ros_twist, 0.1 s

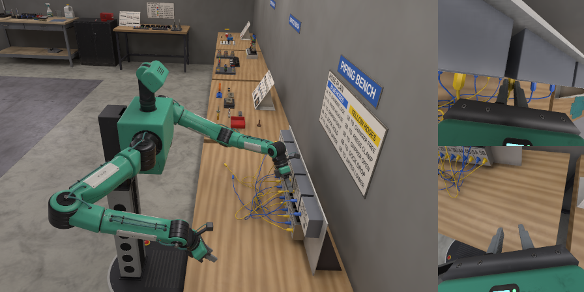R 380 -553 219, 55 27 -79, 43 -90 0, 33. L 752 -145 232, 36 -44 -82, -1 -88 47, 13. Base. Camera 387 -1402 1184, 1 87 -50, 100 1 3

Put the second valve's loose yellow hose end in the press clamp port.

right_twist: {linear: {x: 0.000, y: 0.000, z: 0.000}, angular: {x: 0.00, y: 0.00, z: 0.00}}
right_gripper: {position: 0.034}
left_twist: {linear: {x: 0.000, y: 0.000, z: 0.000}, angular: {x: 0.00, y: 0.00, z: 0.00}}
left_gripper: {position: 0.033}
cmd_vel: {linear: {x: 0.000, y: 0.000}, angular: {z: 0.00}}
